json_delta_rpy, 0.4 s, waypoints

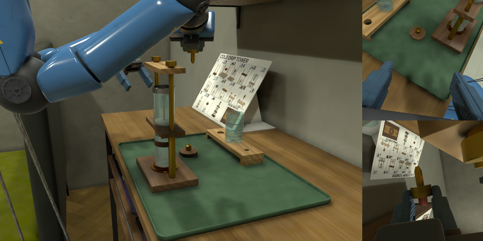R 502 -72 342, 36 83 -43, -92 40 0, 27. L 426 226 200, 30 -68 -67, -92 -40 0, 80. Base. Camera 213 -787 378, 32 90 -29, 94 -34 0

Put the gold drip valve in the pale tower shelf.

{"right": {"position": {"x": -70.7, "y": -0.8, "z": 16.3}, "rotation": {"roll": 0.4, "pitch": 0.0, "yaw": 1.0}, "grip": 0.00}, "left": {"position": {"x": 0.1, "y": 0.1, "z": 0.1}}, "base": {"forward": 0.2, "left": 0.1, "turn_left": 0.0}}
